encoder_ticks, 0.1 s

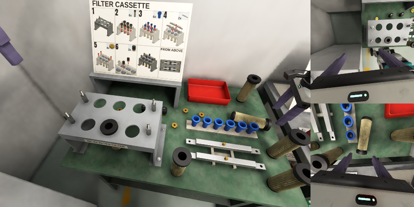R joints 97 54 -122 59 -72 70 -72, 531 -499 109, 0 0 -100, 95 -31 0, 80. L joints -18 125 35 93 125 -100 23, 400 389 428, 0 0 -100, 0 -100 0, 128. Torso joints 406. Base. Head 3 49. Camera 148 4 592, 65 4 -76, 5 -100 0
3149,2661,664,2714,1227,2846,1234,80,1848,3474,2447,3111,3469,915,2306,128,406,0,0,2048,2083,2608

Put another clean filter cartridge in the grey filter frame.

3114,2652,667,2704,1230,2817,1240,80,1847,3475,2447,3110,3469,916,2306,128,406,0,0,2048,2085,2609
